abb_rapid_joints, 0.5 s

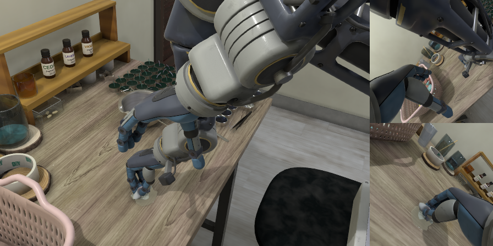R joints -10 62 -19 116 152 40 -143, 696 -148 15, 0 10 -99, 100 0 0, 0, tips 13 34 104, 18 46 106, 3 45 105, -10 40 102. L joints -57 12 -30 138 84 -11 -58, 569 -24 275, 0 0 -100, -100 0 0, 81, tips 13 10 103, 18 -89 104, 3 -89 105, -11 -90 102. Torso joints 579. Camera 394 295 584, 34 -73 -59, -89 -45 5
T_ROB_R: MoveAbsJ [-9.7,62.4,-18.8,115.8,152.2,39.7,-143.5], vmax, fine, tool0;
T_ROB_R: g_MoveTo 0.0;
T_ROB_R: Set_thumb [13.2,34.3,103.8];
T_ROB_R: Set_index [17.6,45.9,105.7];
T_ROB_R: Set_middle [3.2,44.8,105.1];
T_ROB_R: Set_ring [-10.4,39.7,102.4];
T_ROB_L: MoveAbsJ [-56.6,11.7,-29.8,138.1,84.0,-11.3,-58.1], vmax, fine, tool0;
T_ROB_L: g_MoveTo 80.6;
T_ROB_L: Set_thumb [12.6,10.3,103.3];
T_ROB_L: Set_index [17.7,-89.0,104.3];
T_ROB_L: Set_middle [3.4,-89.5,105.3];
T_ROB_L: Set_ring [-10.6,-90.1,102.1];
Set_torso [578.9];

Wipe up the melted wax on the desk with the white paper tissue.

T_ROB_R: MoveAbsJ [-10.2,62.0,-17.0,116.1,155.2,38.8,-145.8], vmax, fine, tool0;
T_ROB_R: g_MoveTo 0.5;
T_ROB_R: Set_thumb [14.2,44.4,99.8];
T_ROB_R: Set_index [17.0,38.0,102.7];
T_ROB_R: Set_middle [3.4,41.7,103.6];
T_ROB_L: MoveAbsJ [-56.4,12.0,-29.6,138.2,82.1,-11.2,-56.2], vmax, fine, tool0;
Set_torso [580.7];
